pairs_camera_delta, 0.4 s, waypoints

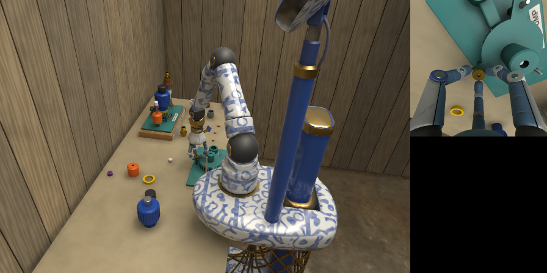R -43 93 1550, -3 82 58, 32 55 -77, 30, tips 0 -24 147, 18 12 146, -20 12 147. Base. Camera 1042, 3 -82 -57

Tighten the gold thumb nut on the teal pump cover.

position x=+1 y=+1 z=+1 rotation rx=+0.0 ry=+0.1 rz=+0.3 grip=-8 thumb thumb_x=+0 thumb_y=+5 thumb_z=+0 index index_x=-2 index_y=-4 index_z=+0 middle middle_x=+4 middle_y=-3 middle_z=+0 | base forward=+0 left=+0 turn_left=+0.0
